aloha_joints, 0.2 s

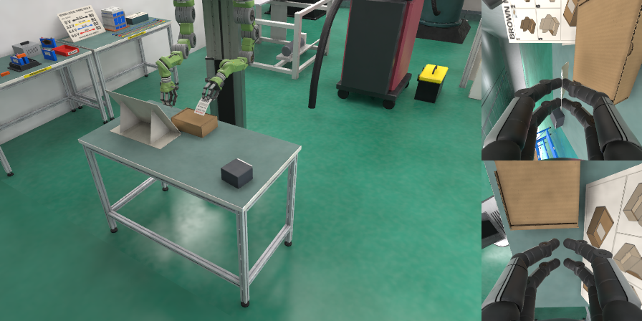R joints -2 7 65 30 46 -128 70, 577 -185 145, 0 1 -100, 93 -38 0, 5, tips 19 -10 147, 18 11 146, -18 10 147, -18 -11 146. L joints -12 -35 51 90 27 -52 0, 567 51 194, 82 -33 -47, -43 18 -88, 0, tips 18 5 146, 18 -6 146, -18 -6 146, -18 5 145. Torso joints 766. Base. Camera 2529 695 1182, -80 -18 -58, -20 98 -3
[-0.205, -0.612, 0.891, 1.565, 0.466, -0.910, -0.007, 0.00, 0.018, 0.005, 0.146, 0.018, -0.006, 0.146, -0.018, -0.006, 0.146, -0.018, 0.005, 0.145, -0.034, 0.120, 1.137, 0.527, 0.794, -2.227, 1.214, 0.04, 0.019, -0.010, 0.147, 0.018, 0.011, 0.146, -0.018, 0.010, 0.147, -0.018, -0.011, 0.146, 0.766, 0.000, 0.000, 0.000]

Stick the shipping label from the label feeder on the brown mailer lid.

[-0.193, -0.608, 0.889, 1.562, 0.483, -0.912, -0.021, 0.00, 0.018, -0.006, 0.140, 0.018, 0.012, 0.136, -0.018, 0.011, 0.136, -0.018, -0.011, 0.137, -0.041, 0.128, 1.131, 0.521, 0.790, -2.225, 1.219, 0.04, 0.018, -0.010, 0.146, 0.018, 0.011, 0.147, -0.018, 0.010, 0.147, -0.018, -0.010, 0.147, 0.766, -0.005, -0.012, 0.020]
